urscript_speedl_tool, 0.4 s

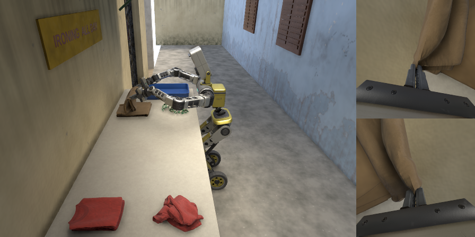R -398 750 2107, -89 37 -25, -38 -92 -1, 4. L -392 749 1867, -91 37 19, 38 93 0, 4. Base. Camera 923, 0 45 89, 100 1 0

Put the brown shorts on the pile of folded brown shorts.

speedl(in_tool([0.014, -0.078, -0.069, 0.14, 0.00, 0.03]), a=5) # right
rq_move(255) # right
speedl(in_tool([0.017, 0.078, -0.067, -0.15, 0.01, -0.04]), a=5) # left
rq_move(255) # left
set_base([0.000, 0.000, 0.000])
